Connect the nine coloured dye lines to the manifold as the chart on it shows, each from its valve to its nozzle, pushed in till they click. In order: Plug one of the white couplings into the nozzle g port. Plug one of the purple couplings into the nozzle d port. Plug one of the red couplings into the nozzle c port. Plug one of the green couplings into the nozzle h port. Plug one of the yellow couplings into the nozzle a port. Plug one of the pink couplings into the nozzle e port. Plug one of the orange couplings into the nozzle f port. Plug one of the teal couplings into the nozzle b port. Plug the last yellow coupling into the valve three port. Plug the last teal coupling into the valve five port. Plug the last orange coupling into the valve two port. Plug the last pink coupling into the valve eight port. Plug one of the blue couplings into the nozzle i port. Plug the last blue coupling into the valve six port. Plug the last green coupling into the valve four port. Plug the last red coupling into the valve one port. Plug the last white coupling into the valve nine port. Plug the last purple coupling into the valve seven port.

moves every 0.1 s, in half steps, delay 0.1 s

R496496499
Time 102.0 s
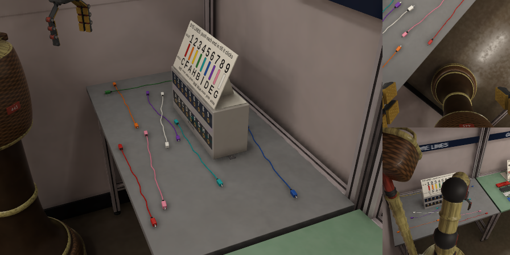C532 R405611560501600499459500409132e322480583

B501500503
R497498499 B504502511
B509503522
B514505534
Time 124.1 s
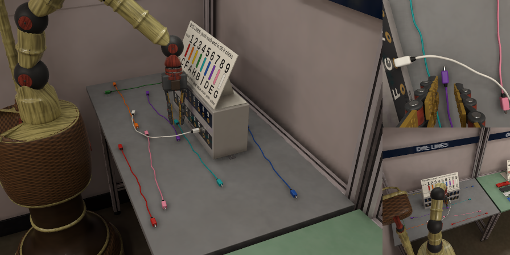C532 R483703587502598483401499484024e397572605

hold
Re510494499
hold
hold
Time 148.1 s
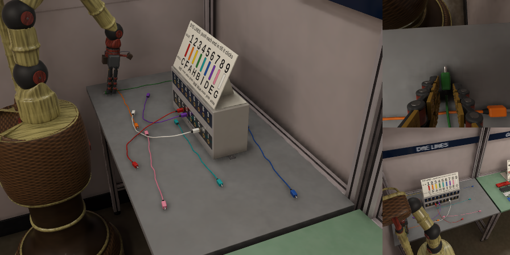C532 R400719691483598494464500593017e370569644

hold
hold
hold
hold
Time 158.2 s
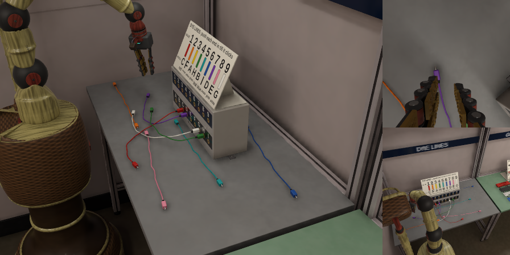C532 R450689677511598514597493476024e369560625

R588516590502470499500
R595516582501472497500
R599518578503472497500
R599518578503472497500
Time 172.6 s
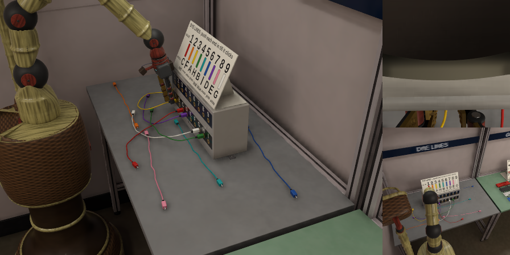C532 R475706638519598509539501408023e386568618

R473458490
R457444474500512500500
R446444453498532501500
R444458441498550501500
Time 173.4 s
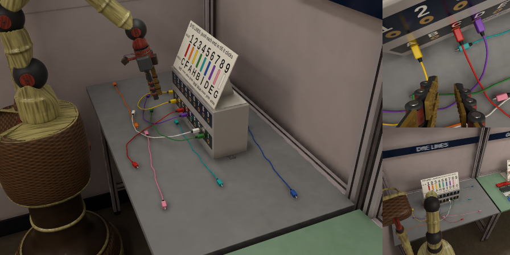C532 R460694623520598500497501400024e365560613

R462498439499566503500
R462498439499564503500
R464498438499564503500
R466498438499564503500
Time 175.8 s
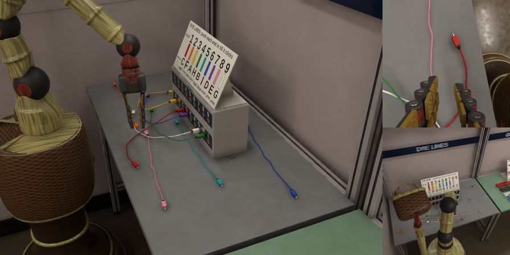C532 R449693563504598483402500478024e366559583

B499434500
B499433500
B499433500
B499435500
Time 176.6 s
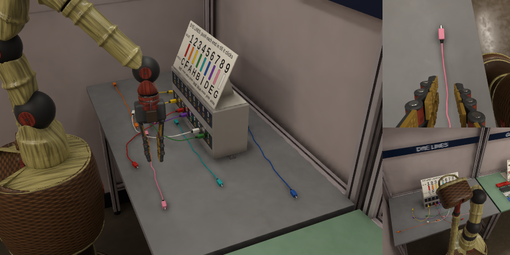C532 R469693511504599483402500478024e386559532

B499460500
B499468500
B500477500
B500486500
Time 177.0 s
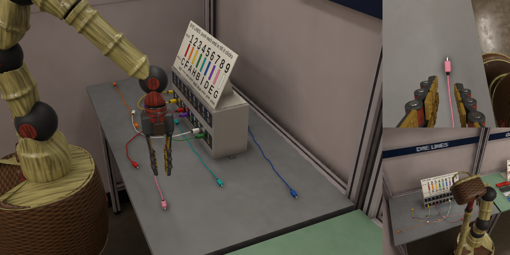C532 R475693495504599483402500478024e392559516

hold
hold
R496502501 B500500500
R491526499500506500500
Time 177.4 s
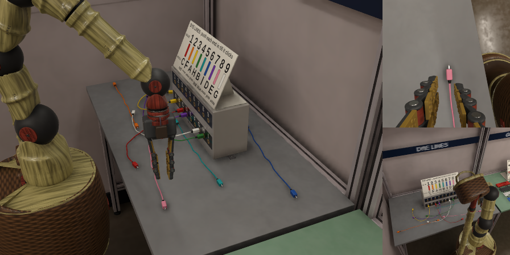C532 R476693492504598483402500478024e393559513

R487554498500510500500
R487566500499508498500
R492558501499504498500
R494532500
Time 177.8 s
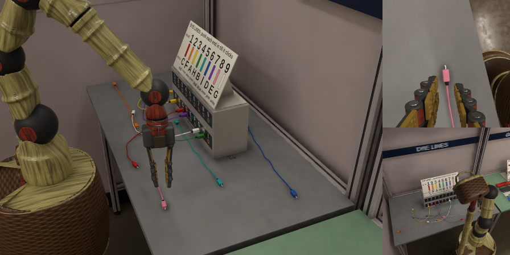C532 R475703492503598483401500483024e399561512

hold
hold
hold
hold
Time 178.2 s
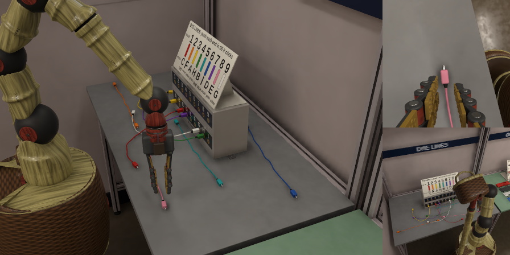C532 R474707492503598483401500483024e401563512

R500518500502496499500
R500538500502490499500
R500542500500490500500
R500534500
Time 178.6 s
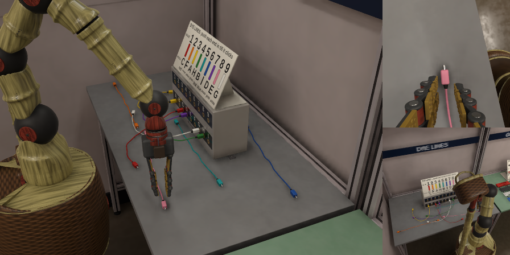C532 R474712492503599484402500480024e405564511

R500524500499498498500
R498514501
R498504501
hold
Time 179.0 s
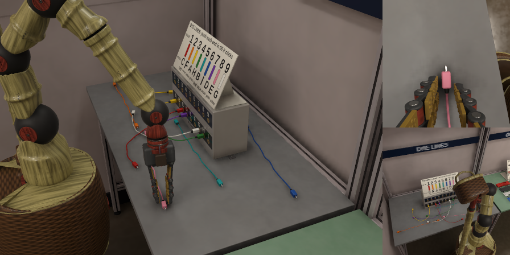C532 R475718492504598483403500478024e409566511

hold
R497498499500500500476
hold
hold
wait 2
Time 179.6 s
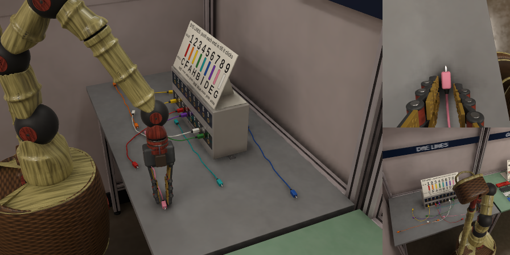C532 R474718492504598483403500477019e409567511

hold
hold
hold
hold
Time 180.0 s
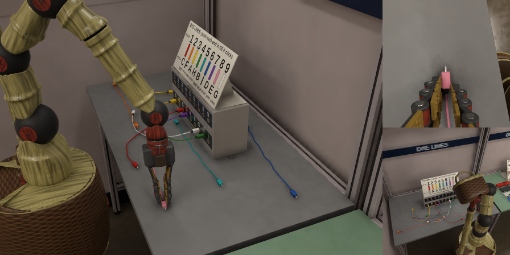C532 R474718492504598483403500477013e409567511

hold
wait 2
R498472501
R501446497500498500500
R516420486502492499500
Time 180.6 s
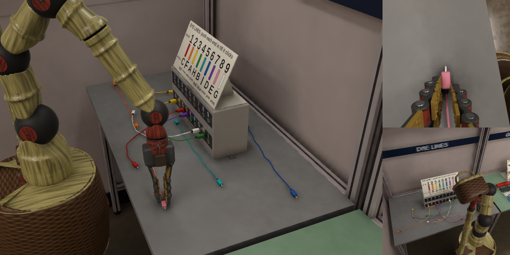C532 R474717492504598483403500478013e408566511

R530410471500486500500
R548406456500480500500
R560408448501476502500
R565408442501474502500
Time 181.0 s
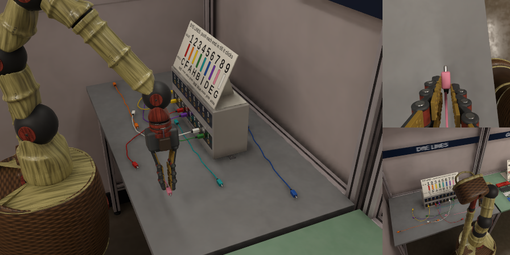C532 R481699487507598484405501468013e399561511

R564410440498474501500
R565410442497472499500
R563412445497472499500
R566410452499466498500
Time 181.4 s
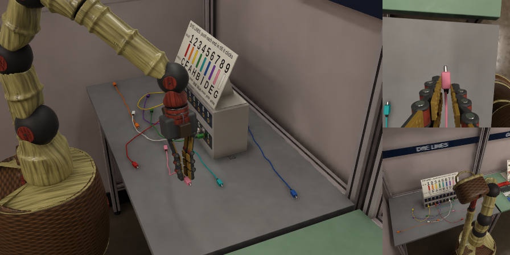C532 R495680474509599486413501450013e401559508

R565412467499460498500
R546432516499454498500
R519462568499450498500
R491494603497454499500
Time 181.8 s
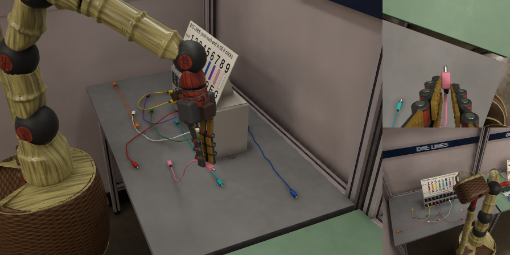C532 R508663469513599489431501428013e405558506

R474516615500464500500
R465530615502470499500
R464534612502472499500
R464534612503472501500
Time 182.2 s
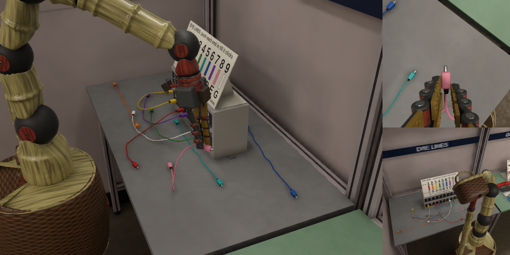C532 R504665492516598491455499411013e398557511

R465536613503472501500
R465536613503472501500
R463534614504472501500
R463534614504474501500
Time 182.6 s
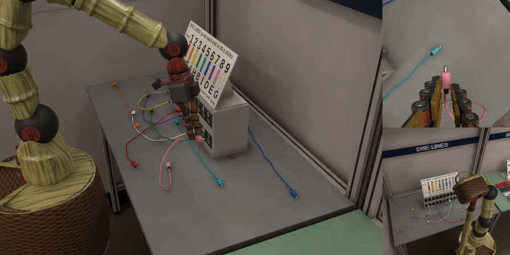C532 R498673516517598494474499403013e393557515

R464536612502474499500
R464536612502472499500
R465536613504472501500
R465534613504472501500
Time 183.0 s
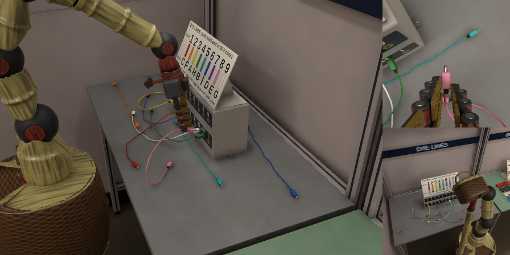C532 R491680540518598497494499400013e392558518

R466536611503472501500
R466536611503474501500
R466536611504474501500
R470538610504472501500
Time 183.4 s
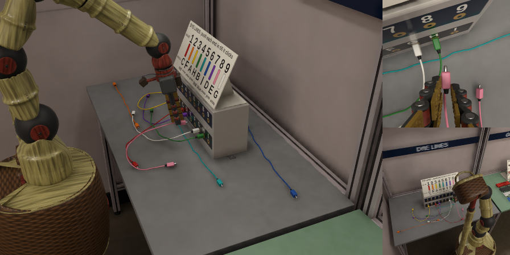C532 R484688565518598501514498401013e396559524

R475542608503474501500
R491548596503478501500
R508552580504484501500
R521546550504490501500
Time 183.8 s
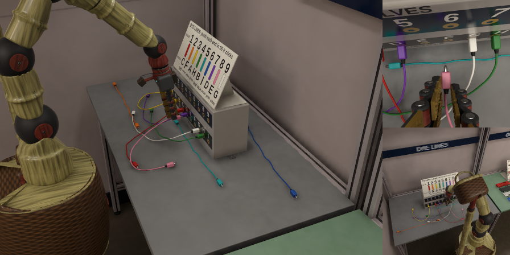C532 R480697588517598504533498405013e404563534

R527536523
R518520502
R505506496
hold
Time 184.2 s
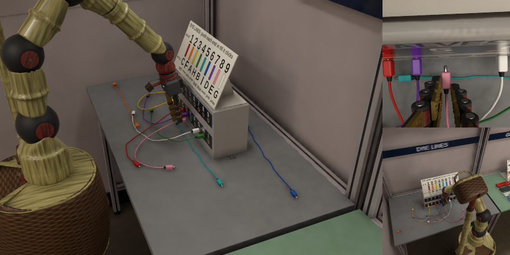C532 R484706595516598507537500407013e412568541

hold
hold
R505498502
R510496505501498502500
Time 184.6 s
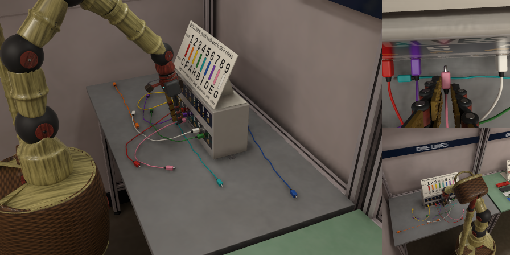C532 R484706595517598507537500407013e412568541

R512498504
R514502504
R514500504
R514496504
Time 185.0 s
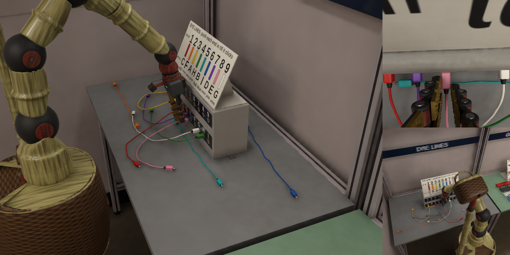C532 R487706596516598507538501407013e414569542

R521496506
R524496509
R524496509
R522498507
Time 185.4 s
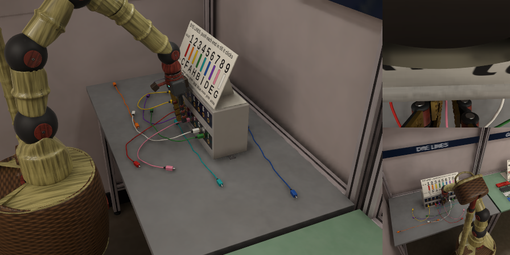C532 R489706597514599506538500407013e417570544

R509496501
R499498498
hold
R499496498
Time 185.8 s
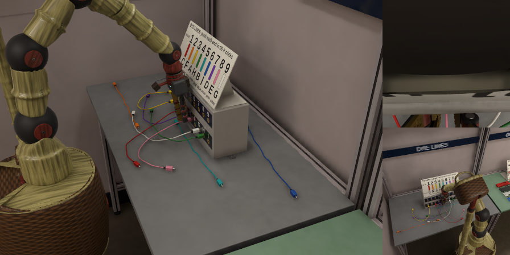C532 R489706597515599507538501407013e417570544

R499496498
hold
R499496498499500498511
hold
